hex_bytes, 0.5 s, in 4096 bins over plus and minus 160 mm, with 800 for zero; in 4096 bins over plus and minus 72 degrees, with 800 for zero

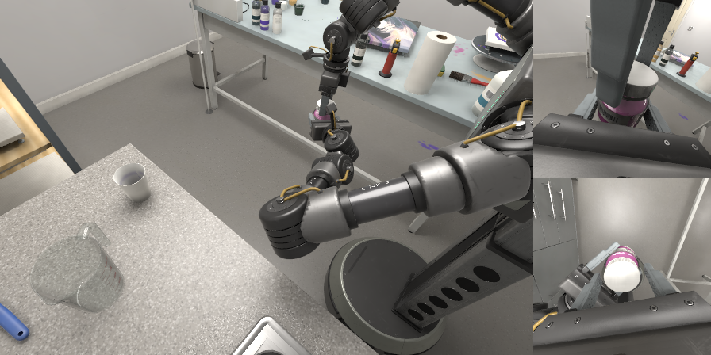R 199 510 721, 0 100 0, 37 0 93, 74. L 199 567 729, -7 26 96, 100 0 8, 67. Camera 652, 2 77 64, 100 -3 0

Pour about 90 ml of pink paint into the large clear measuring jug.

7FF8017FF8008008008C1800800800800800800778
